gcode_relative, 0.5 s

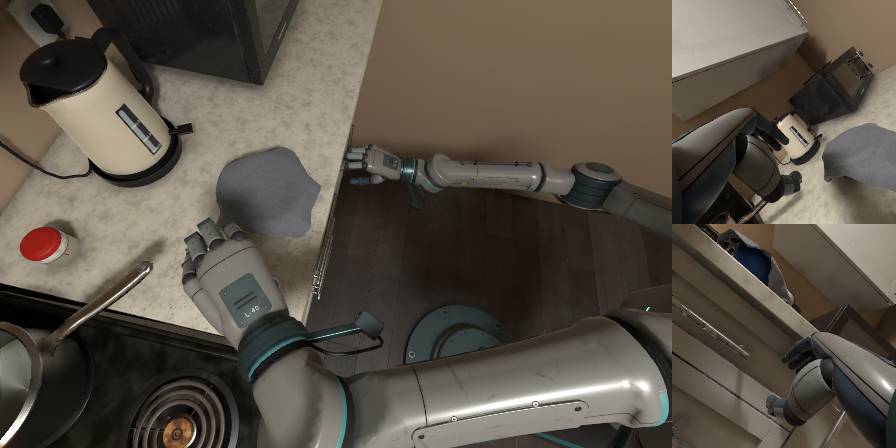R 740 114 809, 58 47 -67, 52 41 75, 53, tips 15 19 122, 21 87 122, 4 87 123, -12 82 118, -28 78 107. L 621 439 1108, 60 -6 -80, -80 7 -60, 42, tips 15 -19 121, 21 -76 123, 4 -76 123, -12 -76 119, -27 -78 107. Camera 461 438 1480, 27 -29 -92, -66 -75 5

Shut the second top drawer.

T1 G91 G1 X-50.6 Y-38.3 Z12.1 A0.0 B0.0 C0.0 S42.4
T1 M100 (index) 0.0 -10.0 1.5
T1 M100 (middle) -0.3 -16.2 0.2
T1 M100 (ring) -0.5 -2.6 0.5
T2 G91 G1 X-46.8 Y-22.3 Z7.4 A0.0 B0.0 C0.0 S42.2
